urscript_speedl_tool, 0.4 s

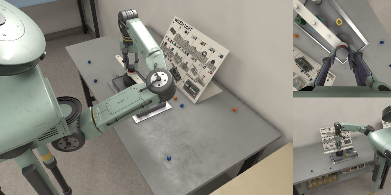R -79 673 933, 0 100 0, -97 0 25, 35. Base. Camera 824, 0 69 72, 100 0 0

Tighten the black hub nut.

speedl(in_tool([0.000, 0.000, 0.005, 0.01, -0.01, 1.29]), a=5)
rq_move(186)
set_base([0.000, 0.000, 0.000])
